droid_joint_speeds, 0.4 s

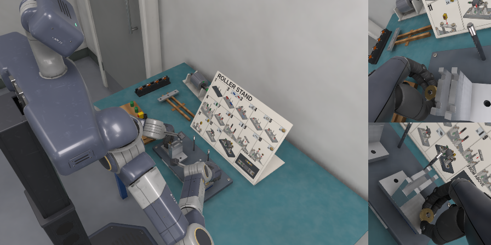R joints 82 60 -128 108 24 -36 37, 398 -207 57, 1 1 -100, 92 38 1, 18, tips 14 32 123, 24 66 125, 6 65 125, -10 40 64, -21 39 57. L joints 14 16 -72 92 -23 -99 91, 398 47 51, 0 0 -100, -80 -60 0, 18, tips 16 -33 123, 25 -65 125, 6 -66 125, -10 -40 63, -21 -39 56. Torso joints 735. Base. Camera -109 -733 1130, 42 56 -71, 79 -61 0

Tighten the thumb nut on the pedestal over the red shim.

[0.36, -0.72, -0.02, 0.11, -0.85, -0.85, 0.66, 0.97, -0.001, -0.005, 0.005, 0.000, -0.001, 0.000, 0.000, 0.001, 0.002, 0.000, 0.000, -0.012, 0.001, 0.002, -0.007, 0.83, -0.94, 0.13, 0.31, -0.47, 1.10, -1.69, 0.98, -0.001, -0.001, -0.001, -0.001, 0.004, -0.003, -0.001, 0.004, 0.000, 0.000, 0.000, -0.007, -0.001, -0.001, -0.006, 0.002, 0.000, 0.000, 0.000]
